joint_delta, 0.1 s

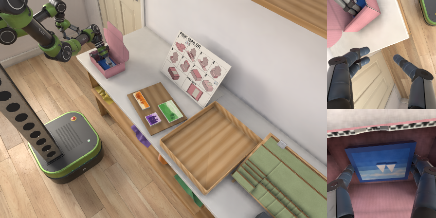R joints -35 17 62 -35 -99 -50, 492 -17 20, 12 0 -99, 2 100 0, 117, tips 0 -67 147, 12 67 147, -12 67 148. L joints 7 -13 115 -5 -112 -43, 408 222 124, 38 -31 -87, -74 46 -49, 49, tips 0 34 145, 12 -33 147, -12 -33 147. Torso joints 731. Base. Camera 9 -1154 1089, 40 45 -80, 77 -63 4

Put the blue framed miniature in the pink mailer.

R500501498499500501509t500496500i500505500m500504500 Lt500500500i500500500m500500500 B500500500
